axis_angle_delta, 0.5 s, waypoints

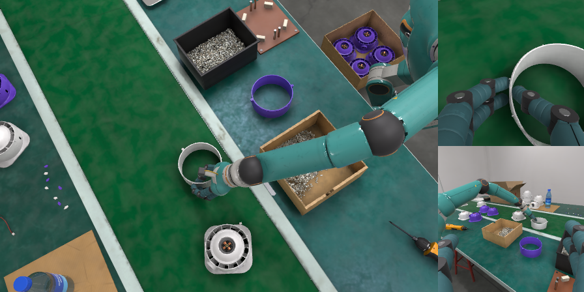R 353 -95 352, 13 99 -10, 99 -14 -1, 126, tips 0 -75 146, 12 74 147, -12 74 147. L 649 591 39, 65 7 -76, 10 -99 0, 2, tips 0 10 146, 12 -9 147, -12 -10 147. Camera 446 873 1146, 15 -34 -93, -97 -23 -7

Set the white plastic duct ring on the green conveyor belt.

left position: 1.2 -0.1 1.7; gripper: 0.0; thumb: 0.0 -1.9 -1.0; index: 0.0 1.6 -0.8; middle: 0.0 1.6 -0.7
